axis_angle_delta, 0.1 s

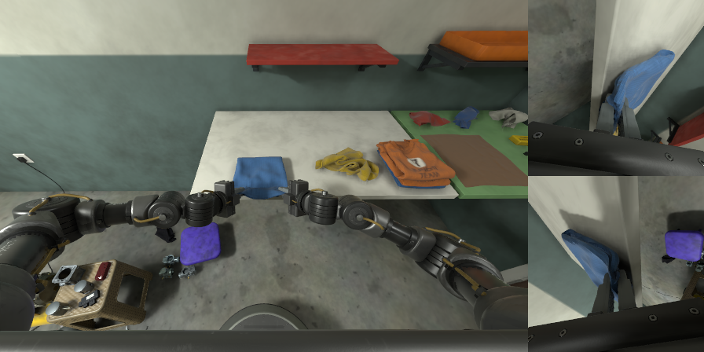R 546 -68 833, 69 45 -56, -63 0 -78, 8. L 544 84 832, 70 -43 -56, 63 1 78, 8. Base. Head 0 49. Camera 128 0 1393, 66 0 -75, 0 -100 0

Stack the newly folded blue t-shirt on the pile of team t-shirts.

right position: 0.4 0.1 2.8; rotation: 0.00 1.00 0.00 5.0; gripper: 0.4
left position: 0.3 -0.1 2.6; rotation: 0.00 1.00 0.00 5.0; gripper: 0.4
base: 0.0 0.0 0.0
